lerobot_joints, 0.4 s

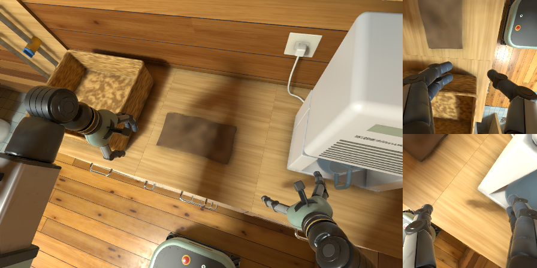R joints 19 81 37 24 -57 22, 601 -275 107, 51 18 -84, 59 -79 19, 126, tips 0 -75 146, 12 73 147, -12 74 147. L joints 3 95 111 1 -90 -3, 601 198 184, 9 -1 -100, -100 0 -9, 60, tips 0 39 145, 12 -38 146, -12 -38 146. Torso joints 672. Camera 494 -148 705, 31 24 -92, 29 -94 -15
{"right_j1.pos": 19.3, "right_j2.pos": 81.2, "right_j3.pos": 36.8, "right_j4.pos": 24.1, "right_j5.pos": -56.9, "right_j6.pos": 22.1, "right_grip.pos": 100, "right_thumb_x.pos": 0.0, "right_thumb_y.pos": -75.3, "right_thumb_z.pos": 145.7, "right_index_x.pos": 11.5, "right_index_y.pos": 73.5, "right_index_z.pos": 146.7, "right_middle_x.pos": -11.5, "right_middle_y.pos": 73.8, "right_middle_z.pos": 147.0, "left_j1.pos": 3.2, "left_j2.pos": 95.0, "left_j3.pos": 111.4, "left_j4.pos": 0.7, "left_j5.pos": -89.8, "left_j6.pos": -3.4, "left_grip.pos": 48, "left_thumb_x.pos": 0.0, "left_thumb_y.pos": 39.5, "left_thumb_z.pos": 145.3, "left_index_x.pos": 11.5, "left_index_y.pos": -38.0, "left_index_z.pos": 146.4, "left_middle_x.pos": -11.5, "left_middle_y.pos": -38.1, "left_middle_z.pos": 146.4, "t1.pos": 672.0}

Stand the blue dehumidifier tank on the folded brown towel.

{"right_j1.pos": 33.4, "right_j2.pos": 68.2, "right_j3.pos": 13.9, "right_j4.pos": 71.2, "right_j5.pos": -40.4, "right_j6.pos": -4.1, "right_grip.pos": 100, "right_thumb_x.pos": 0.0, "right_thumb_y.pos": -76.2, "right_thumb_z.pos": 145.1, "right_index_x.pos": 11.5, "right_index_y.pos": 73.8, "right_index_z.pos": 146.6, "right_middle_x.pos": -11.5, "right_middle_y.pos": 74.1, "right_middle_z.pos": 146.9, "left_j1.pos": 3.7, "left_j2.pos": 95.7, "left_j3.pos": 112.1, "left_j4.pos": 0.6, "left_j5.pos": -90.5, "left_j6.pos": -3.5, "left_grip.pos": 48, "left_thumb_x.pos": 0.0, "left_thumb_y.pos": 39.2, "left_thumb_z.pos": 145.2, "left_index_x.pos": 11.5, "left_index_y.pos": -37.8, "left_index_z.pos": 146.1, "left_middle_x.pos": -11.5, "left_middle_y.pos": -38.3, "left_middle_z.pos": 146.4, "t1.pos": 672.0}
